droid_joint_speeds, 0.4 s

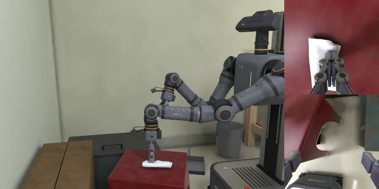R joints 19 7 117 20 -114 12, 520 -194 575, 34 19 -92, 0 -98 -21, 106. L joints 50 -16 43 -15 -94 -4, 633 85 455, 2 8 -100, -26 -96 -8, 0. Torso joints 325. Camera 849 1176 1007, -16 -97 -21, -99 16 -2

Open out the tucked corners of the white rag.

[0.00, 0.00, 0.00, 0.00, 0.00, 0.00, 0.00, 0.00, 0.01, 0.00, 0.00, 0.00, -0.01, 0.99, 0.000]
